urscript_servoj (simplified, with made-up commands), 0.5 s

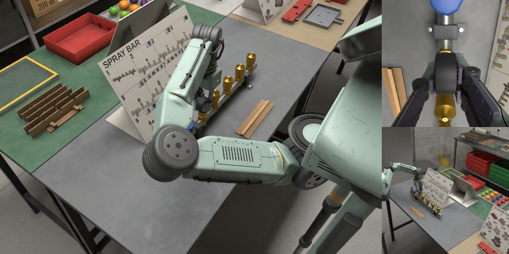R joints -54 110 71 123 -117 -94 17, 581 -81 109, 0 0 -100, 100 0 0, 21. Torso joints 620. Base. Camera 191 548 830, 38 -55 -75, -82 -58 0
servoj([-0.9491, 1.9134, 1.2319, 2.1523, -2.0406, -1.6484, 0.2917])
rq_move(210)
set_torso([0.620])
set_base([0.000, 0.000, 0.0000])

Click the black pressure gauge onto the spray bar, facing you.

servoj([-0.9501, 1.8947, 1.2558, 2.1725, -2.0134, -1.6334, 0.2839])
rq_move(229)
